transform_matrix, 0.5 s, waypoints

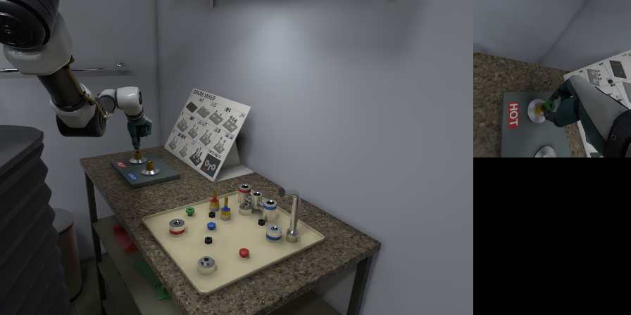R 662 -245 94, 1 0 -100, 99 -12 1, 10, tips 15 29 124, 15 64 126, 7 45 63, -10 42 56, -22 42 51. Base. Camera -567 -432 512, 92 -15 -36, -14 -99 5
matrix: 0.120 0.993 0.008 0.662 0.993 -0.120 0.000 -0.245 0.001 0.008 -1.000 0.094; gripper: 0.010; thumb: 0.015 0.029 0.124; index: 0.015 0.064 0.126; middle: 0.007 0.045 0.063; ring: -0.010 0.042 0.056; little: -0.022 0.042 0.051
base: 0.000 0.000 0.000

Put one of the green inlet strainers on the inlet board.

matrix: 0.120 0.993 -0.001 0.662 0.993 -0.120 0.001 -0.246 0.001 -0.002 -1.000 0.082; gripper: 0.000; thumb: 0.016 0.038 0.122; index: 0.016 0.054 0.123; middle: 0.006 0.045 0.063; ring: -0.011 0.042 0.056; little: -0.021 0.041 0.051
base: 0.000 0.000 0.001
